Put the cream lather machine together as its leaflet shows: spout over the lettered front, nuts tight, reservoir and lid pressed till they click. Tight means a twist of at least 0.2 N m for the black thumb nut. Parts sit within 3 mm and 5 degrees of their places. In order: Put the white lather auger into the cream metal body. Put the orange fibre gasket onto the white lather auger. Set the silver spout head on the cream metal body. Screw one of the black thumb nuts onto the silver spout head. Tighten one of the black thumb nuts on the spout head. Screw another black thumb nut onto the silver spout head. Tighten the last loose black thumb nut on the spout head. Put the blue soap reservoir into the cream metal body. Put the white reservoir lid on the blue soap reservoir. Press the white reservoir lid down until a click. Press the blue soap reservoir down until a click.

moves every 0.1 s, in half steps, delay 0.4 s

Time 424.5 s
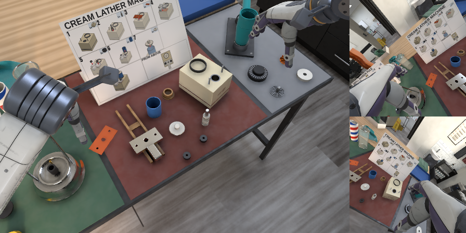C557 R554610366500600500446500584096t515488623i521606624m504606625r487607622l472604602e631611325 L442621324500600500554500416096t515512623i521394624m504394625r487393622l472396602e415607238

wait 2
Ri501500500r500489501l500498501
Ri502500500m501500500r500458494l502476507
Ri502500500m502500500r502437467l506446496
Rr503449447l507439468
Rr502477457l505461455
Rl501489465
Rr500500496l500500486
Rr500500498l501500496
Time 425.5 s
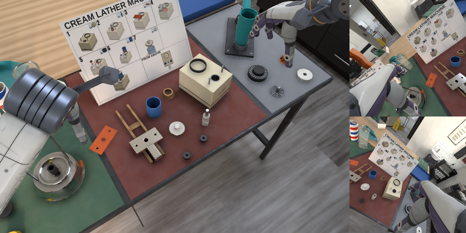C557 R554610366500600500446500584096t515488623i522605624m504606625r487577620l473589608e631611325 L442621324500600500554500416096t515512623i521394624m504394625r487393622l472396602e415607238

Rr500500498l501500498
R496502498499500502500r500500498l501500498
R488504497497502505500r500500498
R480506495495502511500r500500498l500500499
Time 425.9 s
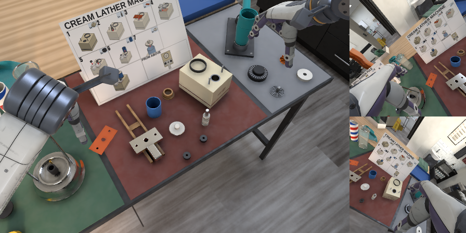C557 R554610366500600500446500584096t515488623i523606624m506606625r490539571l478538563e631611325 L442621324500600500554500416096t515512623i521394624m504394625r487393622l472396602e415607238

R471510491491504514500e500500500
R467512486488504516500r500501499l500501499
R459512483485506522500r500501499e504500497
R452514479482508525500
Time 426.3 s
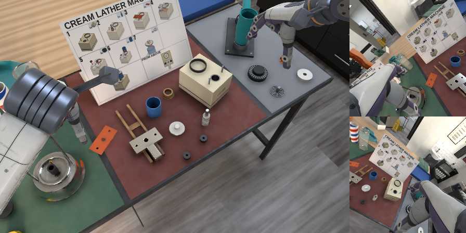C557 R553611365497600499447500585096t515488623i523606624m506606625r490539568l479538561e631611325 L442621324500600500554500416096t515512623i521394624m504394625r487393622l472396602e415607238

R448516475478508527500e503502499
R443516471472510531500e506500496
R441514465466512535500
R437514459460514537500e504502497
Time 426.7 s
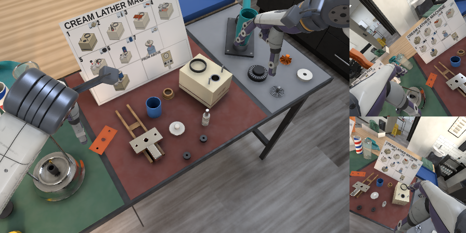C557 R544613362483598489450501587096t515488623i523606624m506606625r490540567l479539560e631612325 L442621324500600500554500416096t515512623i521394624m504394625r487393622l472396602e415607238

R437512456456518537500e506502496
R437506456449520538500e504502497
R437504455441520536500e504504497
R442502455434524537500e504506497
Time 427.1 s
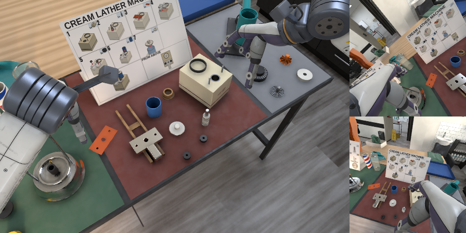C557 R531616354460587470456510589096t515488623i523606624m506606625r490540566l479539560e631613325 L442621324500600500554500416096t515512623i521394624m504394625r487393622l472396602e415607238

R445498456427526536500e506506496
R452496462419528535500e502506496
R456494468412528531500e504506497
R461494475404530530500
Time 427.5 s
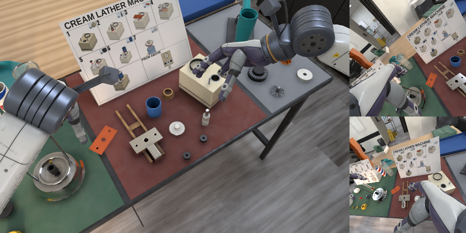C557 R518616345437560451463532587096t515488623i523606624m506606625r490540566l479539560e631613325 L442621324500600500554500416096t515512623i521394624m504394625r487393622l472396602e415607238

R470488484393532529500e504504495
R481480493386530525500
R491472505386524521500e510494494
R498474513389520518500
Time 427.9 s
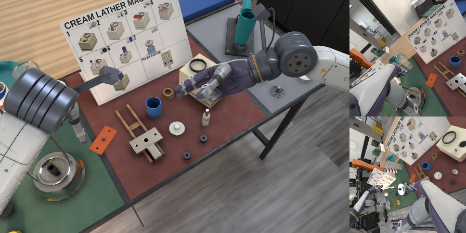C557 R504613335415502447466574558096t515488623i523606624m506606625r490540566l479539560e632615324 L442622324500600500554500416096t515512623i521394624m504394625r487393622l472396602e415607238

R504480524393522515500e510492494
R505492531392522513500
R508502539388522511500e507494494
R510514540389522509500
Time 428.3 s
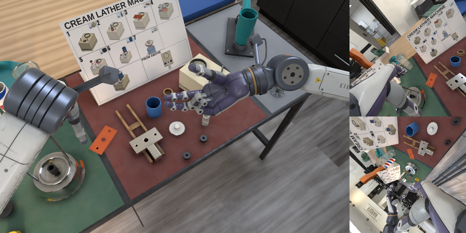C557 R501606336411456486457590492096t515488623i523606624m506606625r490540566l479539560e633615323 L442621324500600500554500416096t515512623i521394624m504394625r487393622l472396602e415607238

R513526542389524509500
R514536540392526508500
R514536549396530508500
R516528569402540511500
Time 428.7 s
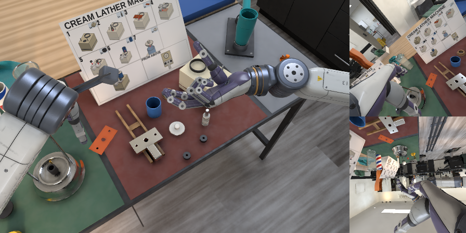C557 R502606345417460539444554437096t515488623i523606624m506606625r490540566l479539560e635614322 L442621324500600500554500416096t515512623i521394624m504394625r487393622l472396602e415607238

R515516589413548512500e485498513
R517512590421552511500
R520520578426552507500
R523522564429548506500
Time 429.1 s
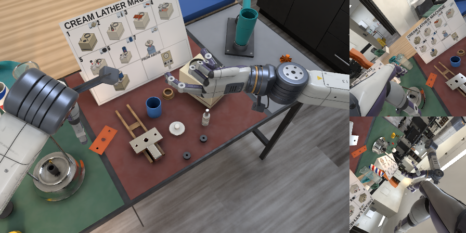C557 R506615357432503573427493432096t515488623i523606624m506606625r490540566l479539560e636613321 L442621324500600500554500416096t515512623i521394624m504394625r487393622l472396602e415607238

R525526545432544503500
R525530527435542502500
R522532515440538500500
R519528502444534497500
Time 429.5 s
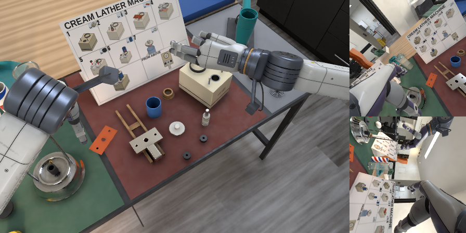C557 R511620375460547579411459479096t515488623i523606624m506606625r490540566l479539560e632613324 L442621324500600500554500416096t515512623i521394624m504394625r487393622l472396602e415607238

R519526493446530497500
R517524484452526495500
R517520479456524495500
R514514476461520494500
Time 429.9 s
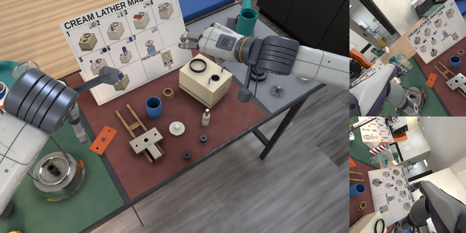C557 R517629380481580557412460527096t515488623i523606624m506606625r490540566l479539560e628611327 L442621324500600500554500416096t515512623i521394624m504394625r487393622l472396602e415607238

R511510477465516494500
R510508478470514493500
R510506478475512492500
R507504481480508495500
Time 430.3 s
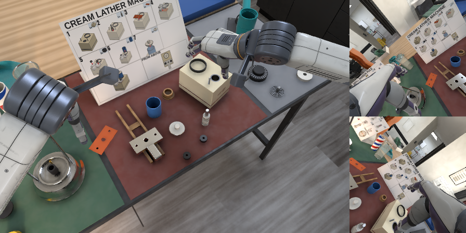C557 R521634375492596527419478555096t515488623i523606624m506606625r490540566l479539560e624610330 L442621324500600500554500416096t515512623i521394624m504394625r487393622l472396602e415607238

R505502485484506497500
R502502490488504497500
R503500495
hold
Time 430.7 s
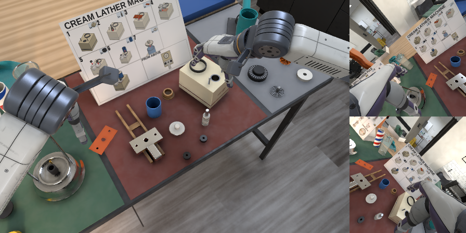C557 R523636369498600507425494565096t515488623i523606624m506606625r490540566l479539560e621609331 L442621324500600500554500416096t515512623i521394624m504394625r487393622l472396602e415607238

hold
R500504500t500501500i500499500m500499500
R500516500500498500500t500512501i500485501m500488500
R502532501500494500500
